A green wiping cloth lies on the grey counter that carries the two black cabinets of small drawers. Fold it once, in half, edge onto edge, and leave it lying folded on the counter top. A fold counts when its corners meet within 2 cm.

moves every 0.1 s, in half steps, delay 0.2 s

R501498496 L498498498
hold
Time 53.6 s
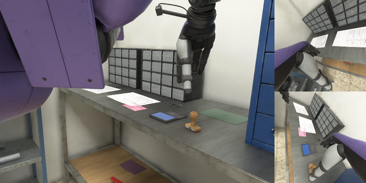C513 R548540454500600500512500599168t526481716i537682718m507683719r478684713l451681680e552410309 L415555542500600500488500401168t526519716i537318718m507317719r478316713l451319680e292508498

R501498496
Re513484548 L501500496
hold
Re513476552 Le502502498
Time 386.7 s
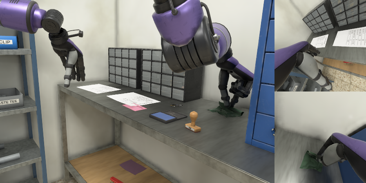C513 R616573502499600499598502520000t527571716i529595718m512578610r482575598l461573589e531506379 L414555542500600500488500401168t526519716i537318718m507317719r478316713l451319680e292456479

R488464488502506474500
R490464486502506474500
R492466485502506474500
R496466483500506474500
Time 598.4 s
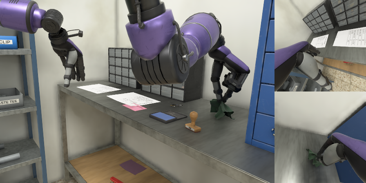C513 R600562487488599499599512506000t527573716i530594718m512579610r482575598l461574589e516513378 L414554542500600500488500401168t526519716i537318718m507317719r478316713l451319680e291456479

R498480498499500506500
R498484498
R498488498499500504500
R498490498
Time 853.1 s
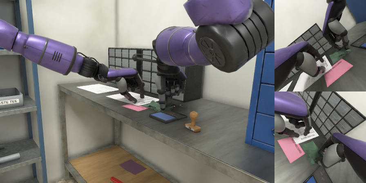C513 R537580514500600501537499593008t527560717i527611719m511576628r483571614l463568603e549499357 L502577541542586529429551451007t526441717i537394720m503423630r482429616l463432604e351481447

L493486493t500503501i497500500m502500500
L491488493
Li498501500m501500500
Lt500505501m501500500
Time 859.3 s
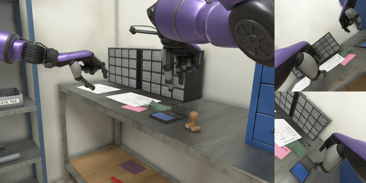C513 R546546485509599511559486580047t526531717i526633719m511576630r483571616l463568604e554494329 L449552530550579535435561454040t526464718i531371720m508424630r482430616l463432604e276481460

hold
Li499500500
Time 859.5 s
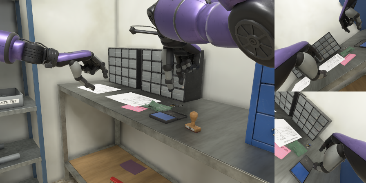C513 R546546485509599511559486580047t526531717i526633719m511576630r483571616l463568604e554494329 L449552530550579535435561454040t526464718i531371720m508424630r482430616l463432604e276481460

hold
Lm501500500
Li498501500
hold
Li497501500m501500500
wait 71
done
